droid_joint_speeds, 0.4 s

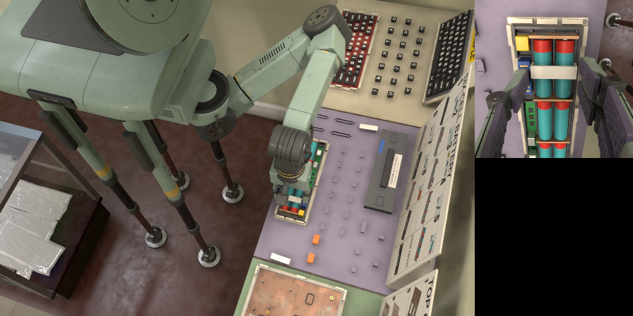R joints -46 111 62 132 56 95 -4, 488 -141 865, 0 0 -100, -100 -1 0, 52. Torso joints 497. Camera 655 -615 1991, -26 41 -87, 94 32 -12

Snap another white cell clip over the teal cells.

[0.04, 0.04, -0.05, -0.07, -0.06, 0.04, 0.02, 0.57, 0.000]
